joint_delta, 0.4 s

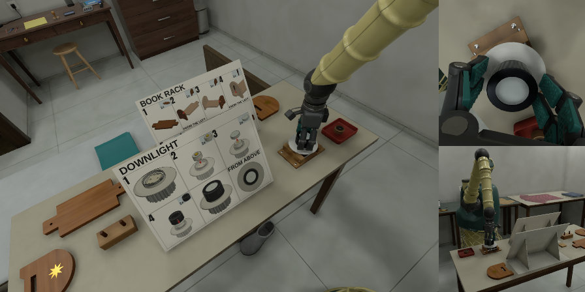R joints 154 2 -23 126 17 -31 120, 559 -402 77, 0 0 -100, 41 -91 0, 74. Torso joints 465. Camera 449 174 680, 45 -48 -75, -81 -58 -11

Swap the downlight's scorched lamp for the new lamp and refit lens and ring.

R531584551501294514228500 T501
